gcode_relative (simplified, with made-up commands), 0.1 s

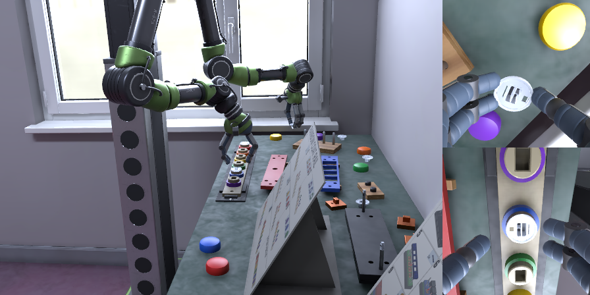R 226 -72 81, -4 2 -100, -99 -10 4, 50, tips 0 -34 146, 12 33 147, -12 33 147. L 406 422 73, 1 -2 -100, -53 85 -3, 28, tips 0 22 145, 12 -23 146, -12 -23 146. Base. Camera 406 -1480 557, -16 94 -29, 99 15 -5

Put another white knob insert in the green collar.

T1 G91 G1 X21.3 Y-10.3 Z3.8 A-0.3 B-0.3 C-2.9 S49.2
T2 G91 G1 X-9.3 Y-21.5 Z5.6 A0.0 B-0.1 C-5.1 S13.4
